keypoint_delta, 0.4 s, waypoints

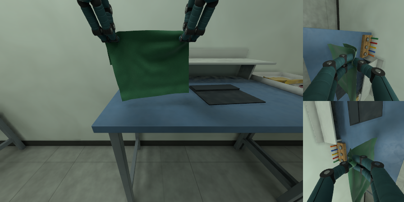R 96 -27 332, -6 74 67, 1 67 -75, 0, tips 0 -8 146, 12 5 147, -12 5 146. L -109 -27 329, 5 74 67, -1 -67 74, 0, tips 0 7 147, 12 -6 147, -12 -5 148. Base. Head 0 29. Camera 1060, 0 48 88, 100 0 0

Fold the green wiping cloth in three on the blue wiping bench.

R500500500t500515492i500487494m500488494 L500500500t500481490i500514493m500516492 B500500500
